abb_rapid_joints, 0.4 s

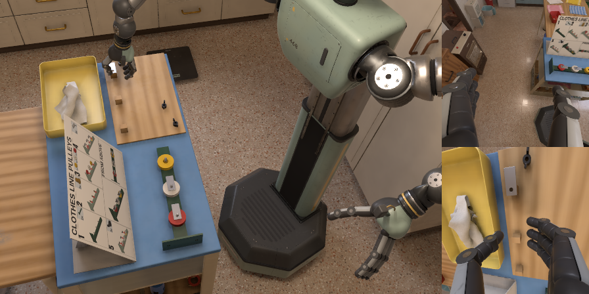R joints 77 75 -106 87 -54 -11 -60, 478 -568 117, 16 -13 -98, -93 32 -19, 40, tips 0 -30 145, 23 28 147, 0 28 147, -23 28 147. L joints 49 139 -61 137 -18 14 -172, 392 473 467, 72 -15 -68, -27 -96 -8, 126, tips 0 76 145, 23 -74 147, 0 -74 147, -23 -74 147. Torso joints 940. Base. Camera 912 602 1431, -36 -43 -83, -82 56 7
T_ROB_R: MoveAbsJ [76.9,75.1,-106.0,86.6,-53.5,-11.1,-59.8], vmax, fine, tool0;
T_ROB_R: g_MoveTo 39.8;
T_ROB_R: Set_thumb [0.0,-29.7,145.1];
T_ROB_R: Set_index [23.0,27.9,146.7];
T_ROB_R: Set_middle [0.0,27.8,146.6];
T_ROB_R: Set_ring [-23.0,28.1,146.6];
T_ROB_L: MoveAbsJ [49.4,138.7,-60.5,137.5,-18.5,13.8,-172.2], vmax, fine, tool0;
T_ROB_L: g_MoveTo 126.1;
T_ROB_L: Set_thumb [0.0,75.8,144.9];
T_ROB_L: Set_index [23.0,-74.1,146.5];
T_ROB_L: Set_middle [0.0,-74.1,146.5];
T_ROB_L: Set_ring [-23.0,-74.1,146.5];
Set_torso [939.5];
Set_base [0.0,0.0,0.0];

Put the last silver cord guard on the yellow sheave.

T_ROB_R: MoveAbsJ [75.5,65.0,-107.5,54.6,-61.6,12.0,-76.8], vmax, fine, tool0;
T_ROB_R: g_MoveTo 40.9;
T_ROB_R: Set_thumb [0.0,-29.9,145.1];
T_ROB_R: Set_index [23.0,28.1,146.7];
T_ROB_R: Set_middle [0.0,28.0,146.6];
T_ROB_R: Set_ring [-23.0,28.3,146.6];
T_ROB_L: MoveAbsJ [49.4,138.8,-60.4,137.4,-18.5,14.0,-172.2], vmax, fine, tool0;
